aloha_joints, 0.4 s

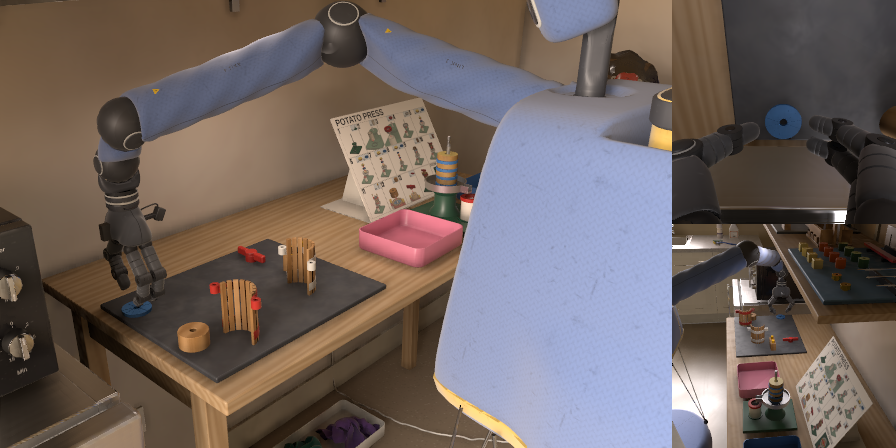R joints 114 -23 -118 65 -64 35 -3, 725 402 56, -1 0 -100, -100 -7 1, 60, tips 0 -42 167, 15 40 169, -15 41 169. Torso joints 560. Base. Camera -376 844 645, 70 -61 -37, -66 -75 0
[1.985, -0.403, -2.053, 1.140, -1.124, 0.610, -0.054, 0.39, 0.000, -0.042, 0.167, 0.015, 0.040, 0.169, -0.015, 0.041, 0.169, 0.560, 0.000, 0.000, 0.000]

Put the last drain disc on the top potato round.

[1.976, -0.406, -2.057, 1.137, -1.121, 0.604, -0.052, 0.40, 0.000, -0.042, 0.167, 0.015, 0.041, 0.169, -0.015, 0.041, 0.169, 0.560, 0.000, 0.000, 0.000]
